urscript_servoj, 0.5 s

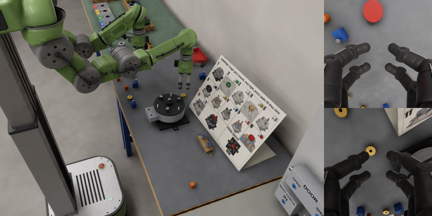R joints -14 27 46 23 139 120 -90, 619 -64 101, -1 -1 -100, -45 -89 2, 26, tips 18 -21 147, 18 21 147, -18 21 147, -18 -21 147. L joints 0 -11 54 75 105 165 -19, 481 198 118, 1 0 -100, 55 83 0, 26, tips 19 23 147, 18 -20 146, -18 -20 146, -18 20 146. Torso joints 791. Base. Camera 135 -1057 1012, 25 67 -70, 94 -35 -1
servoj([-0.2460, 0.4763, 0.8050, 0.4046, 2.4188, 2.0961, -1.5720]) # right
rq_move(203) # right
set_thumb([0.018, -0.021, 0.147]) # right
set_index([0.018, 0.021, 0.147]) # right
set_middle([-0.018, 0.021, 0.147]) # right
set_ring([-0.018, -0.021, 0.147]) # right
servoj([0.0002, -0.1840, 0.9500, 1.3067, 1.8304, 2.8789, -0.3262]) # left
rq_move(202) # left
set_thumb([0.019, 0.023, 0.147]) # left
set_index([0.018, -0.020, 0.146]) # left
set_middle([-0.018, -0.020, 0.146]) # left
set_ring([-0.018, 0.020, 0.146]) # left
set_torso([0.791])
set_base([0.000, 0.000, 0.0000])

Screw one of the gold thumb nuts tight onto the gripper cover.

servoj([-0.2713, 0.5949, 0.5614, 0.3909, 2.5386, 1.8774, -1.5217]) # right
rq_move(202) # right
set_index([0.018, 0.021, 0.146]) # right
set_ring([-0.018, -0.021, 0.146]) # right
servoj([-0.0019, -0.1853, 0.9545, 1.3025, 1.8274, 2.8800, -0.3277]) # left
rq_move(204) # left
set_thumb([0.019, 0.021, 0.147]) # left
set_index([0.018, -0.021, 0.146]) # left
set_middle([-0.018, -0.021, 0.146]) # left
set_ring([-0.018, 0.021, 0.146]) # left
set_base([0.000, 0.000, 0.0001])
